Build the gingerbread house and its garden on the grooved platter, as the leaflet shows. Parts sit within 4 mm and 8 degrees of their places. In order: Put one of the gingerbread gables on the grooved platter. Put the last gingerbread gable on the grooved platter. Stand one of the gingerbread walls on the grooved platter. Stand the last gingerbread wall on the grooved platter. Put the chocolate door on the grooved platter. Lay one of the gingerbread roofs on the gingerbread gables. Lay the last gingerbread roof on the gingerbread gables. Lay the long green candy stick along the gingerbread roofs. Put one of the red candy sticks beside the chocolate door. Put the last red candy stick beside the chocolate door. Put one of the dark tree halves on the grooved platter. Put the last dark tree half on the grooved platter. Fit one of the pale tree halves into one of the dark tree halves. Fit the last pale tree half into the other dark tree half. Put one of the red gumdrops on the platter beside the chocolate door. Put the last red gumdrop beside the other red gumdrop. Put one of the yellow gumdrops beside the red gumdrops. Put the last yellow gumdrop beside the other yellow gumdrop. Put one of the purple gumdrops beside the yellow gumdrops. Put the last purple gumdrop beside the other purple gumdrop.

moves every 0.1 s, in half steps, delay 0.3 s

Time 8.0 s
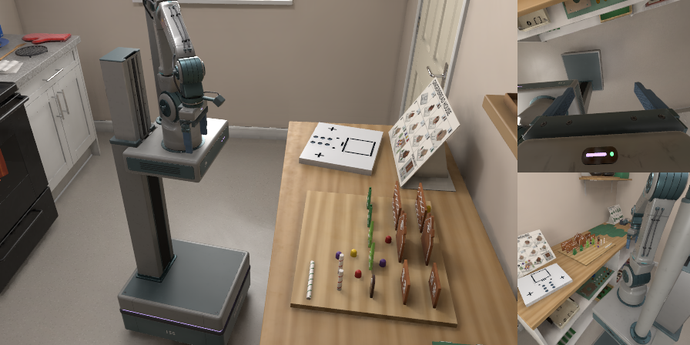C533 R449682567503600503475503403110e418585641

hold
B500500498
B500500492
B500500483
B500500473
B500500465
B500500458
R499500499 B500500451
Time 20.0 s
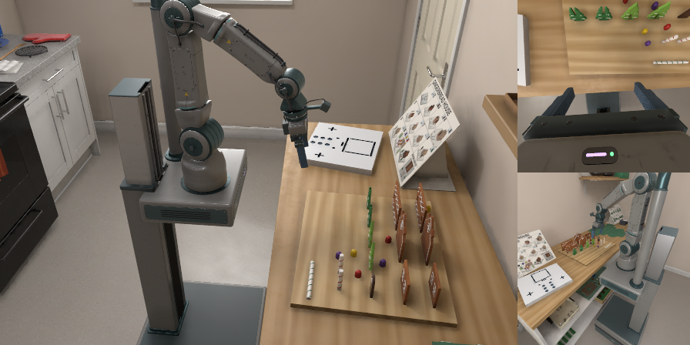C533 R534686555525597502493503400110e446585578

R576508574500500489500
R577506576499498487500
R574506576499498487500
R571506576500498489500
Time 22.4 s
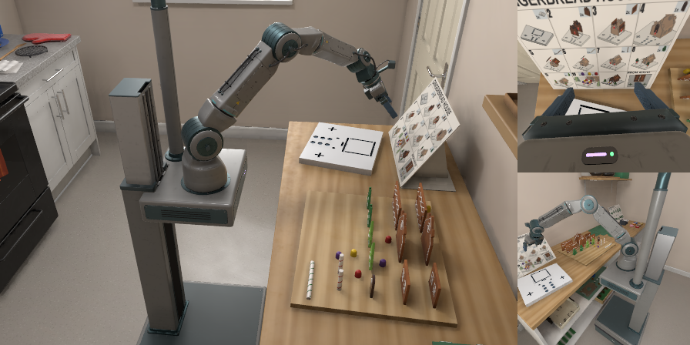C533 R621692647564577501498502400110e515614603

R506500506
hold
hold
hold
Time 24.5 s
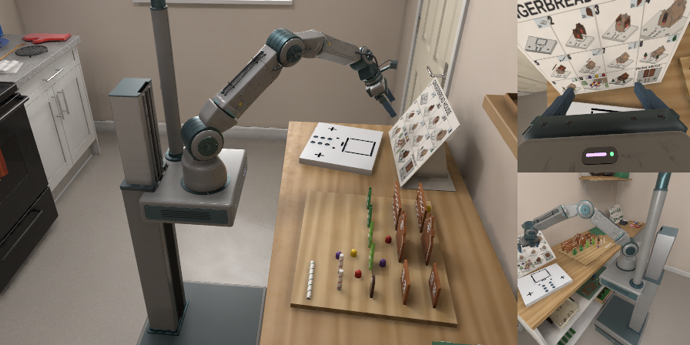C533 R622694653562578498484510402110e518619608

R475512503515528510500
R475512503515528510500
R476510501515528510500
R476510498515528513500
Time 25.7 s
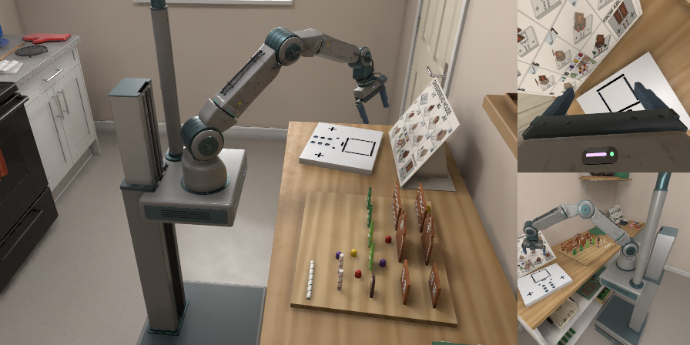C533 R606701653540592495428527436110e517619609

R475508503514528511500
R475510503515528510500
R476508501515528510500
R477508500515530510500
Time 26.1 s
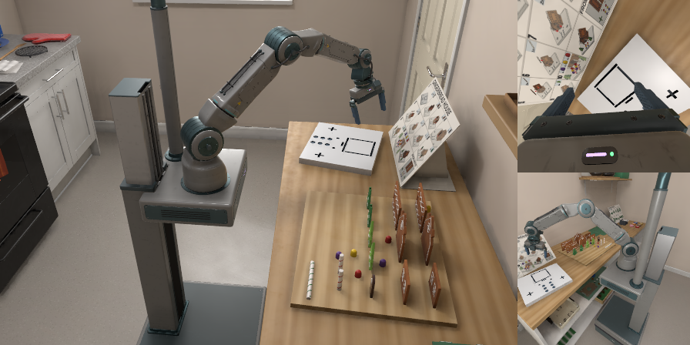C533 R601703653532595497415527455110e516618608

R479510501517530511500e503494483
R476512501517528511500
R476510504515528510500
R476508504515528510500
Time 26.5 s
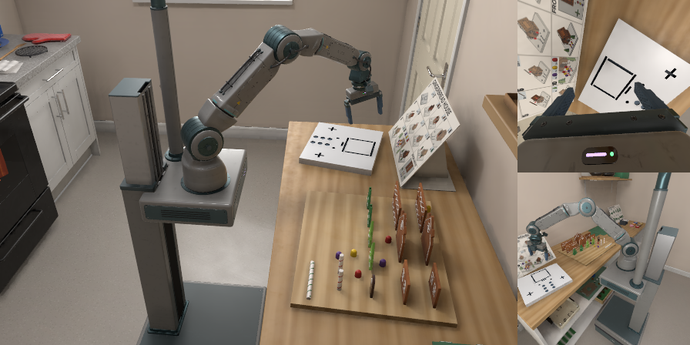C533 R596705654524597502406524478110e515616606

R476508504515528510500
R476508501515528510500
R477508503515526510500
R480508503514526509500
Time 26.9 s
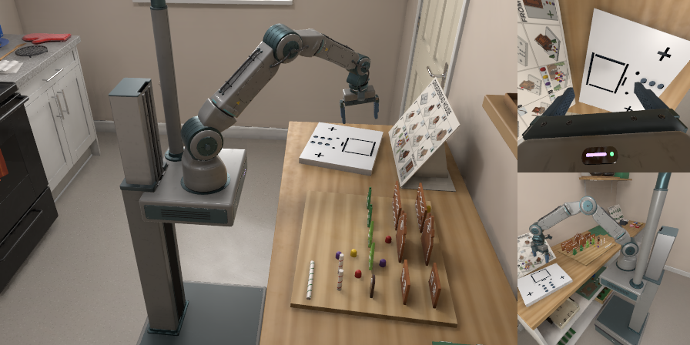C533 R591707655518598509402518500110e515615603

R482508501513524510500
R484506501511520509500
R489504503508516506500
R493502501507512504500
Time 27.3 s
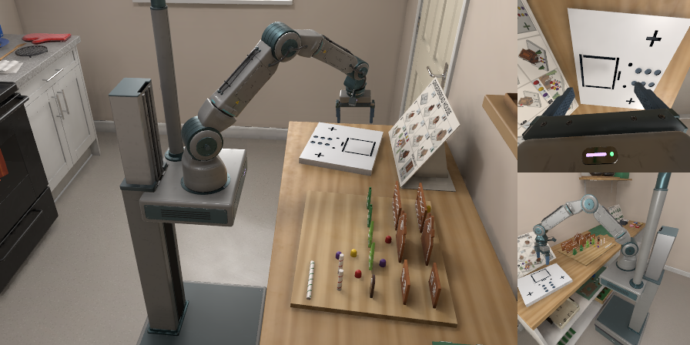C533 R587709655514598516403510521110e514613601

R494502500506508503500
R496502499
hold
hold
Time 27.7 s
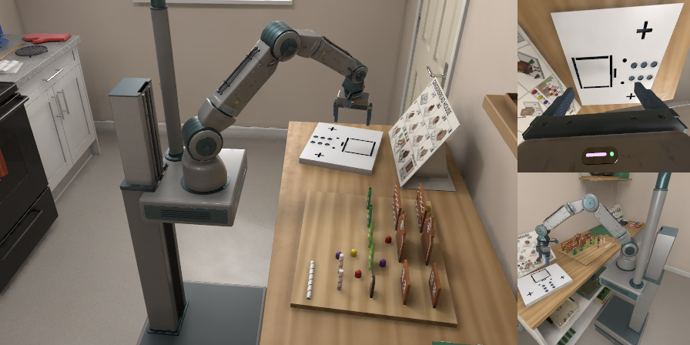C533 R585710656511597520405504531110e514612599

hold
hold
R500500492500500500460
R502500482499500501460
R503498469499500501460
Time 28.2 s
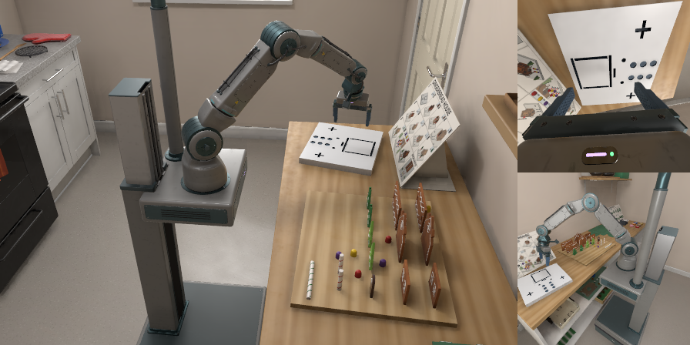C533 R584710656511597521405504532110e513611599

R506496458497498500470
R508496442497498500500
R508496428496498501500
R509498410496498501500e500490455
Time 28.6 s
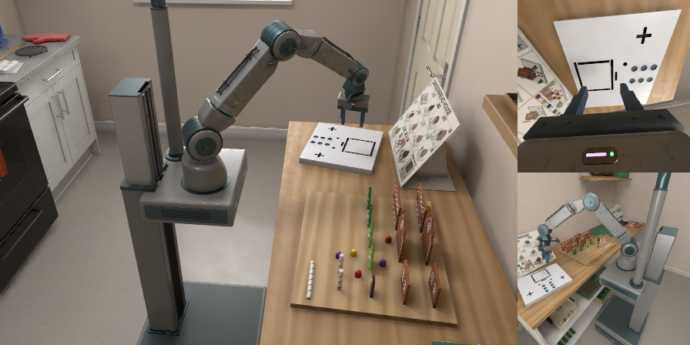C533 R585710651511597520405504532044e513611597

R511496400496496501500
R510498393494496503500
R507500393494496503500
R507500393493496501500
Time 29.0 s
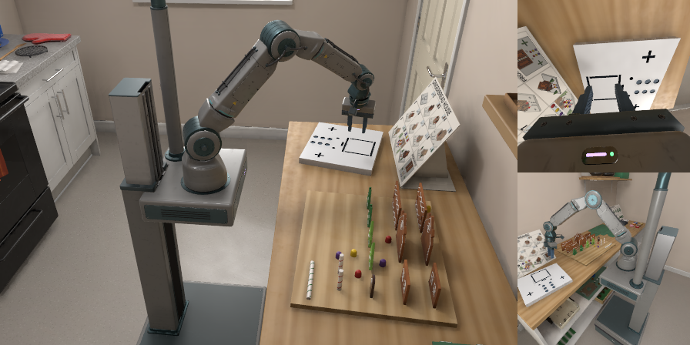C533 R587709635510598518405504530040e513609591

R510500390493496501500
R510498390494496503500
R511496391496496501500
R511496391494496500500
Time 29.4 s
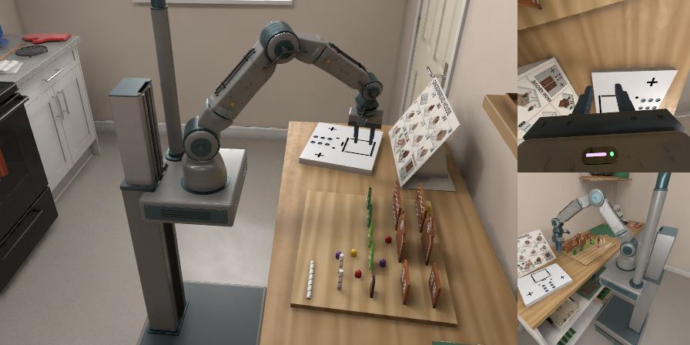C533 R589709613508599514404504527040e512607581

R512496393493496501500
R515498393494496503500e508510456
R517496391494496503500
R515494390493496501500
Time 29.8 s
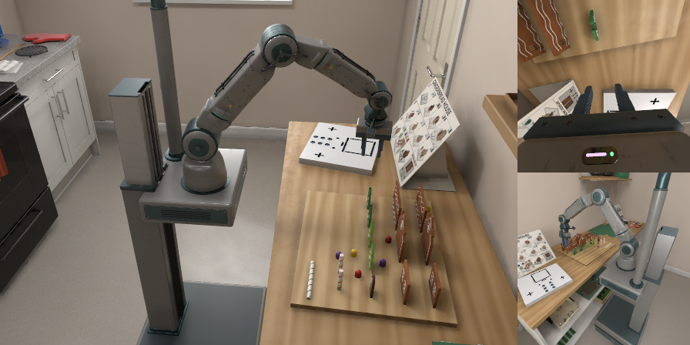C533 R591708590507599510403505524040e512606573

R514494394493496501500
R511498397494496503500
R510498393494496500500
R510498390494496500500
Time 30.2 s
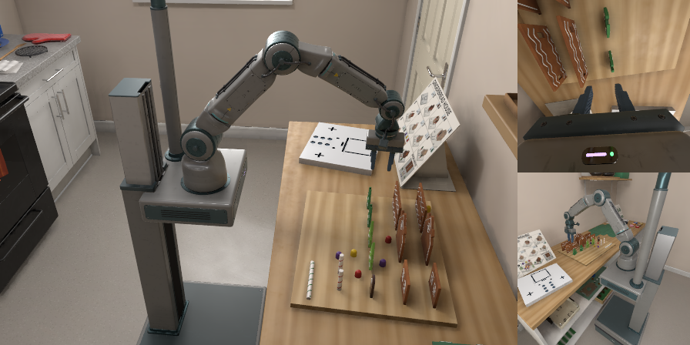C533 R595707567506600506402504521040e514609565

R512496390493496501500
R511498391494496503500e513528453
R507498398496496501500
R504496412494498500500
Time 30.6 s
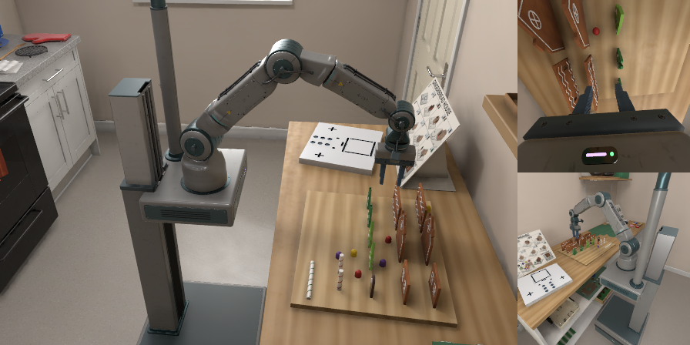C533 R597707545505600503402504518040e516612557

R505494428494498500500
R506496443496498501500
R505496451
R503498466
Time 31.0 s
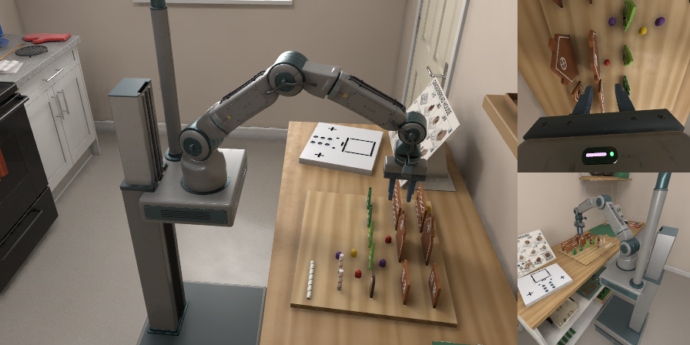C533 R599706525504600499401504516040e519617548

R503498480499498499500
hold
R500500497
hold
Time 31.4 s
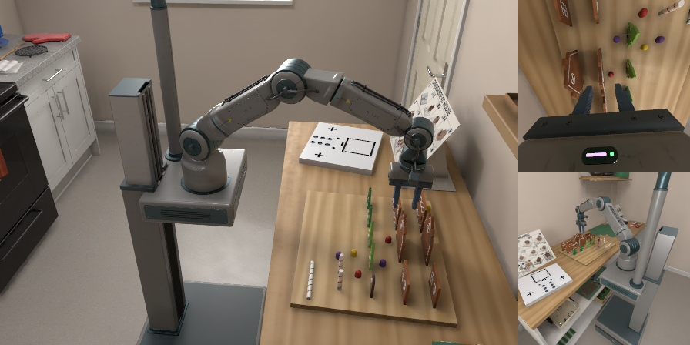C533 R600705516503600498401504515040e520621545

hold
R501506501499502501484
R500512503
R503520503
R503526500
R504534499500502500500
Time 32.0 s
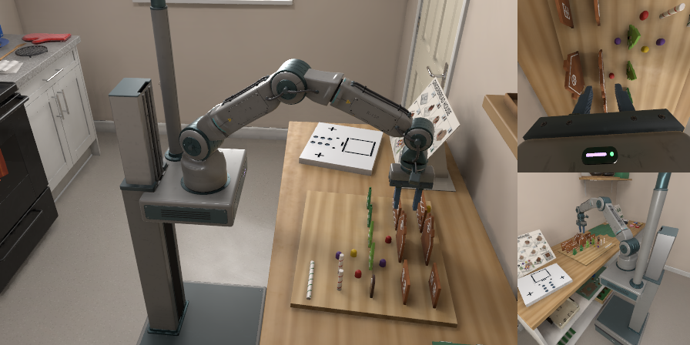C533 R600706516503600497401504514031e521621544

R503540500
R503538500
R500532500
R500522500
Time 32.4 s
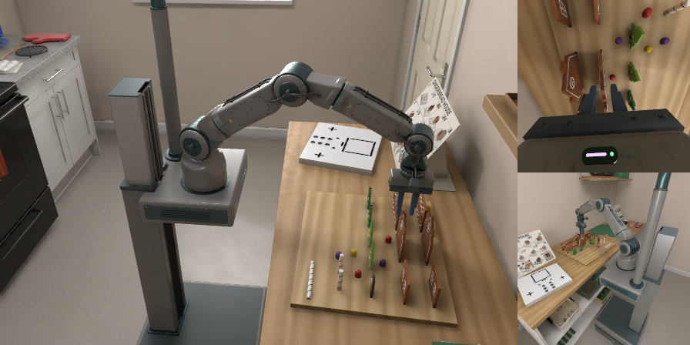C533 R601711516503600497401503515024e522623544

R500514500
R500506500
hold
hold
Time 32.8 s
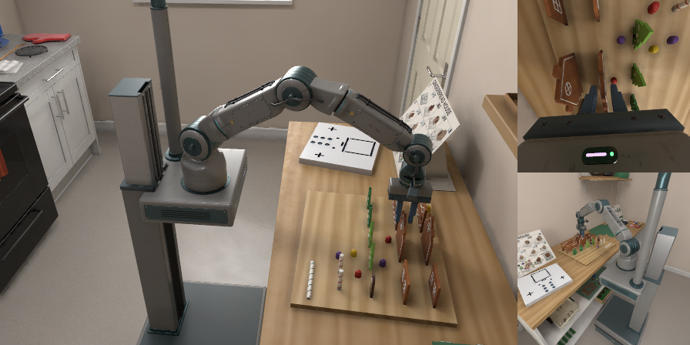C533 R601718516503600497401503516024e524626544

hold
R500500500500500500495
R501498499
hold
R501500499500500500495
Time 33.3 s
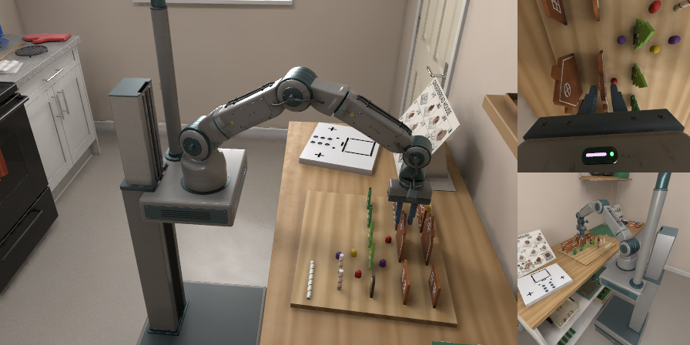C533 R601719516503600497401503516024e524626544

R500500500
R500500500500500500495
hold
R500500500500500500497
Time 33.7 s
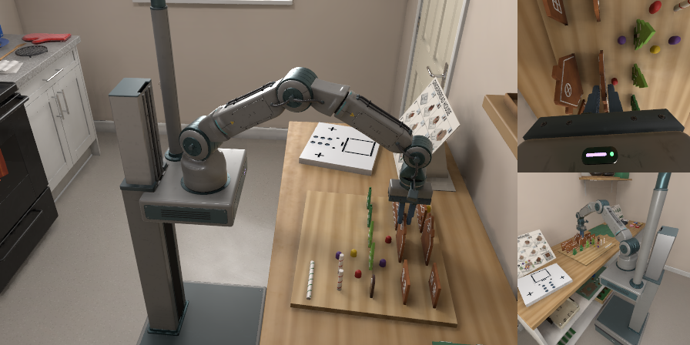C533 R601719516503600497401503516014e524626543

hold
hold
hold
hold
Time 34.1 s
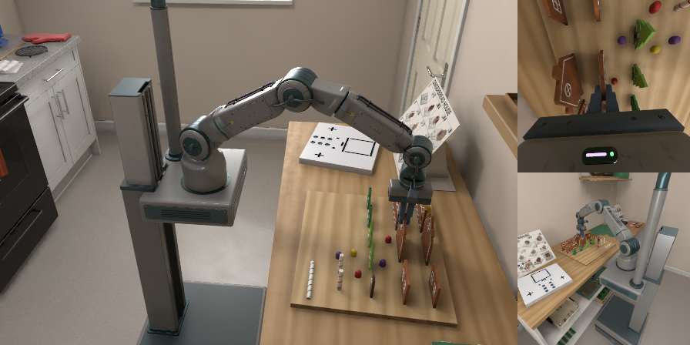C533 R601719516503600497401503516006e524626543

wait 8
R500494500
R500480500e499482496
R500464500e499464496
R500454500e500454497
R499460501e500458500
R500470500e500470500
R500486500
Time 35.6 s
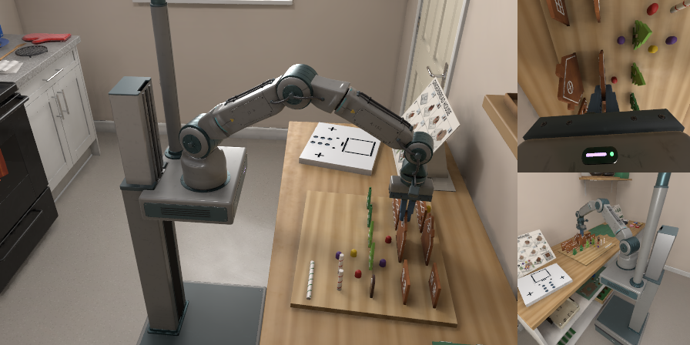C533 R601715516503600497401503516006e524623543

hold
hold
hold
R500488500
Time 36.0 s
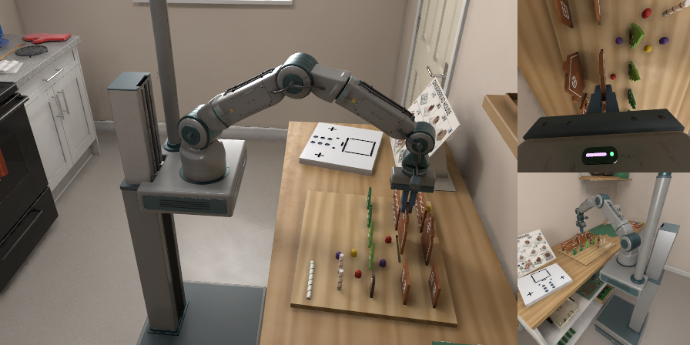C533 R601708516503600497401503516006e524617543

R500480500
R499466501
R499456501
R499442501
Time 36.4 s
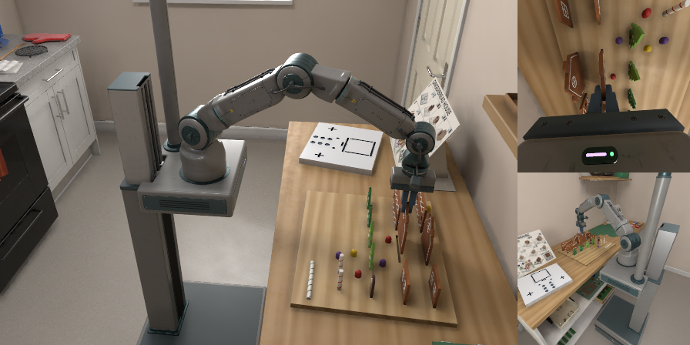C533 R601708516503600497401503516006e524617543

R497434503
R496434516
R495440532
R495462561500502500500
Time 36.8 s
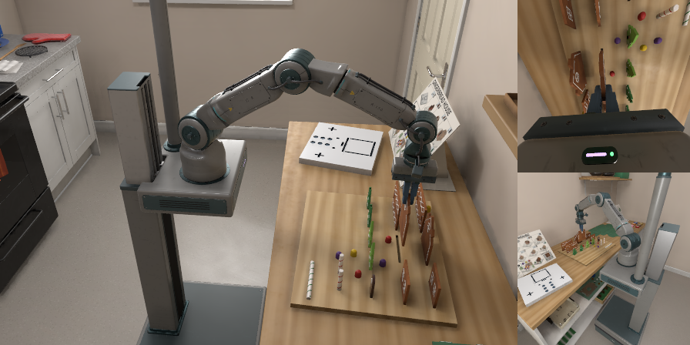C533 R601699516503600497401503516006e522613544

R495482581
R498494589500502500500
R499498588500504500500
R499502588
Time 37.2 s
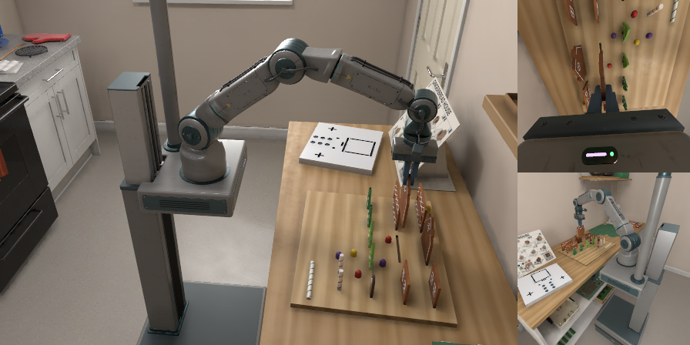C533 R600688523503600497401504516006e519607549

R498504592501504501500e494484534
R496502596
R495498600500502500500
R493494599500502500500
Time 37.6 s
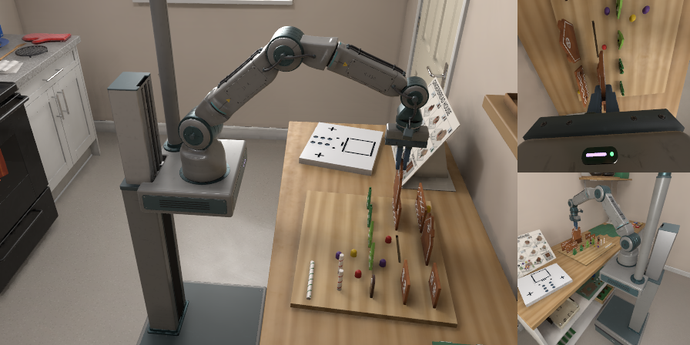C533 R599687541503600496402504518006e517603557

R493492596500504500500
R496494593
R500496592501504499500
R502500593
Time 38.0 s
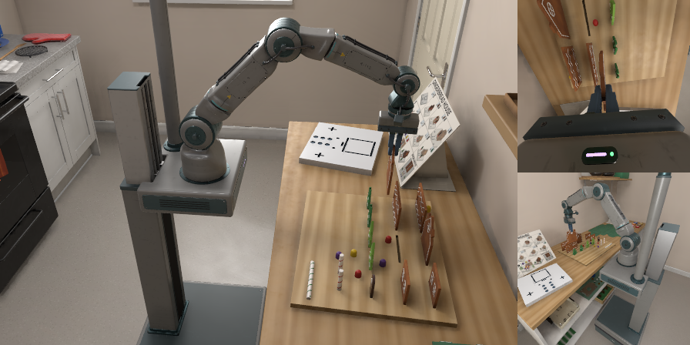C533 R598687562503600496402503520006e515599566

R505504593500502500500
R505508593500502500500
R505510593500504500500e514512534
R505510591
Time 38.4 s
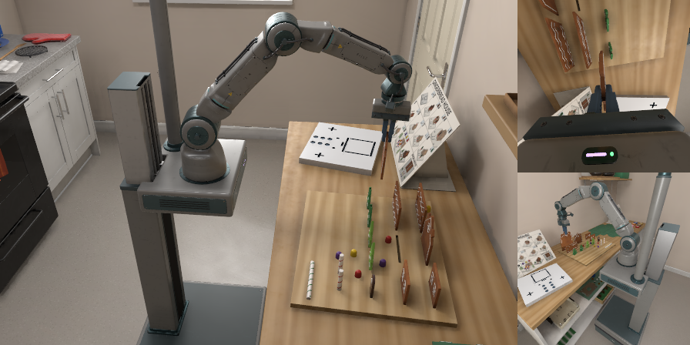C533 R598686581503600497403504523006e515598574

R508510588500504500500
R510514588
R512516589501504499500
R515518589
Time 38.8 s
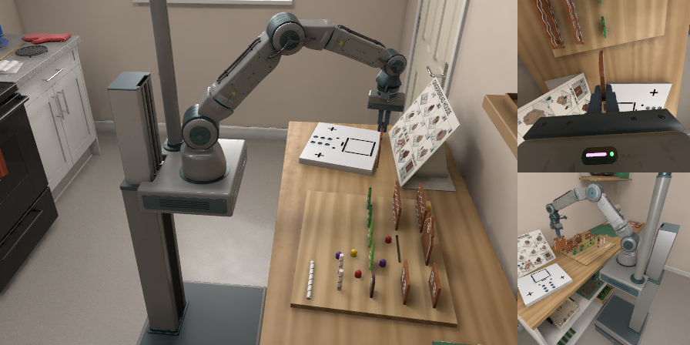C533 R599688600503600496403504525006e517601582

R515518589501504501500
R516520591
R516520591500504500500
R516522591
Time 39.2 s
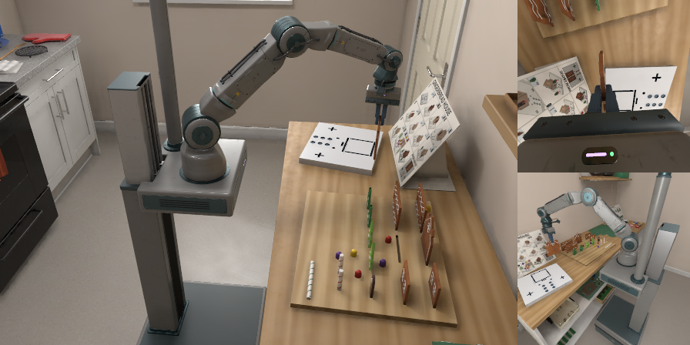C533 R601692618503600497404504527006e521606591

R516524588501504499500
R517526586501504499500
R519524582500504500500
R516530568
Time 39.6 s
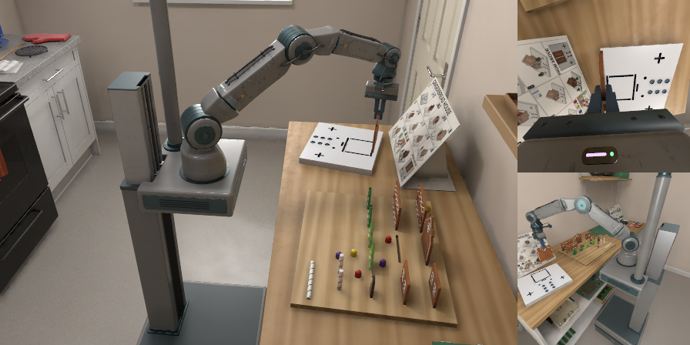C533 R604696637502600496405503530006e526616602

R512538550
R507540527
R504538513
R503530506
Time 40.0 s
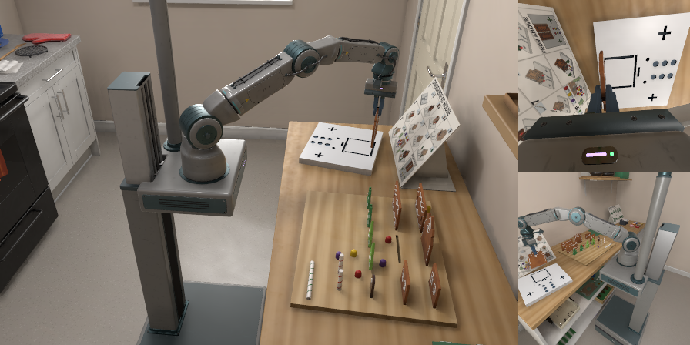C533 R607702654502600496405503532006e531632613

R503520503
hold
hold
hold
